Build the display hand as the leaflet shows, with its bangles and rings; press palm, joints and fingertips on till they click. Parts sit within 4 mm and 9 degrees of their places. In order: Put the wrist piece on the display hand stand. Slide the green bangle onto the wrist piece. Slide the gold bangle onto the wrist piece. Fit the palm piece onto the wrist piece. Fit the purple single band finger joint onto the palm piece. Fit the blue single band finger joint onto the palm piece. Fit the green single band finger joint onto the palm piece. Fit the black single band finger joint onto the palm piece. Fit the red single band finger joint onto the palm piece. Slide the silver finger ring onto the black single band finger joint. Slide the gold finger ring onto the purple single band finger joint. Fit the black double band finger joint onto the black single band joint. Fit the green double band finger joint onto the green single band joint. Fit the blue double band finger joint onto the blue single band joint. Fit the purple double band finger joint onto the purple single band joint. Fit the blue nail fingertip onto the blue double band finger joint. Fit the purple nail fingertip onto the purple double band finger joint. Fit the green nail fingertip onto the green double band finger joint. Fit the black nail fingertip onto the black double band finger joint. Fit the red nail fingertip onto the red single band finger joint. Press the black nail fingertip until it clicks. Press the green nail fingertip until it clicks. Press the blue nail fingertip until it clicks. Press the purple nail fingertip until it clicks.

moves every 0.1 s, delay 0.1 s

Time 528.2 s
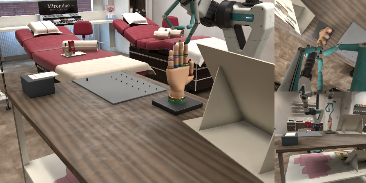C518 R544541519501600499442501581008t500501699i513508646m486508646e515478603

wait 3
R501506500t500492503
R501503500
R502498500
R502493500t500493503
R501488499
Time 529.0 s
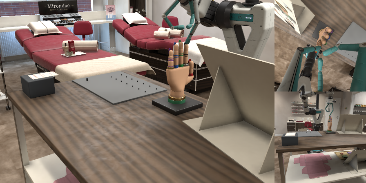C518 R543540519501600500442501581012t500494702i513508646m486508646e515478603

R499484497t500502500
R495486495t500506498
R491492494t500506497
R490497493t500504498
R491501494
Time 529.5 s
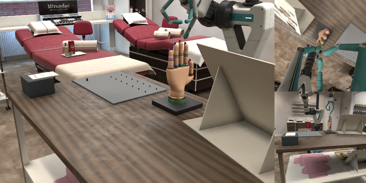C518 R540536517501600500442501581008t500499700i513508646m486508646e517477602

R494503495
R497504497
R499503499
hold
hold
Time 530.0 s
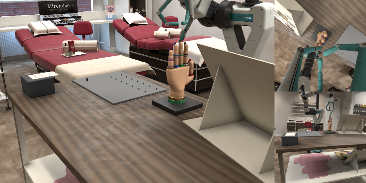C518 R538537515501600500442500581008t500500700i513508646m486508646e516478601

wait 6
R501501499
R501502499
R501504499
R502504500e499500501
R502503500
